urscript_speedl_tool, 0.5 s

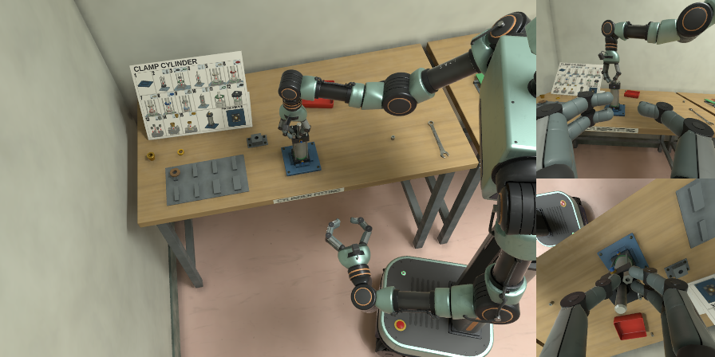R -23 1274 1006, 1 100 1, -96 0 29, 12, tips 0 -15 145, 12 13 146, -12 15 147. L 112 1237 651, -17 -11 98, 99 0 17, 29, tips 0 24 129, 12 -23 131, -12 -23 131. Base. Camera 2317, -7 84 54, 100 9 0

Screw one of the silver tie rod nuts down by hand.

speedl(in_tool([0.000, 0.002, -0.001, -0.01, 0.01, -0.87]), a=5) # right
rq_move(229) # right
set_thumb([0.000, 0.000, 0.000]) # right
set_index([0.000, 0.005, 0.002]) # right
set_middle([0.000, 0.000, 0.000]) # right
speedl(in_tool([0.000, 0.000, 0.000, 0.00, 0.00, 0.00]), a=5) # left
rq_move(196) # left
set_thumb([0.000, 0.000, 0.000]) # left
set_index([0.000, 0.000, 0.000]) # left
set_middle([0.000, 0.000, 0.000]) # left
set_base([0.000, 0.000, 0.000])
